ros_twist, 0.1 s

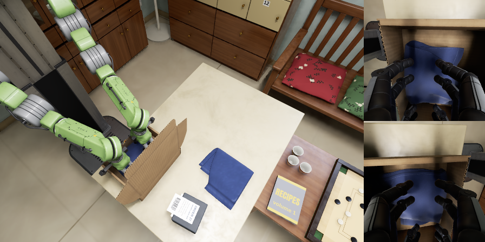R 535 -71 71, -14 4 -99, -99 0 14, 40, tips 18 -28 147, 18 28 147, -18 29 146, -18 -28 146. L 529 64 70, -13 -3 -99, 99 1 -13, 41, tips 18 28 146, 18 -29 146, -18 -29 146, -18 29 146. Base. Camera 963 -145 995, -33 39 -86, 79 61 -2

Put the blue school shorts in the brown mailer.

right_twist: {linear: {x: 0.007, y: -0.006, z: 0.104}, angular: {x: 0.00, y: -0.12, z: 0.01}}
right_gripper: {position: 0.040}
right_thumb: {thumb_x: 0.000, thumb_y: 0.000, thumb_z: 0.000}
right_index: {index_x: 0.000, index_y: 0.000, index_z: 0.000}
right_middle: {middle_x: 0.000, middle_y: 0.000, middle_z: 0.000}
right_ring: {ring_x: 0.000, ring_y: 0.000, ring_z: 0.000}
left_twist: {linear: {x: 0.007, y: 0.007, z: 0.108}, angular: {x: -0.04, y: -0.17, z: 0.02}}
left_gripper: {position: 0.041}
left_thumb: {thumb_x: 0.000, thumb_y: 0.000, thumb_z: 0.000}
left_index: {index_x: 0.000, index_y: 0.000, index_z: 0.000}
left_middle: {middle_x: 0.000, middle_y: 0.000, middle_z: 0.000}
left_ring: {ring_x: 0.000, ring_y: 0.000, ring_z: 0.000}
cmd_vel: {linear: {x: 0.000, y: 0.000}, angular: {z: 0.00}}
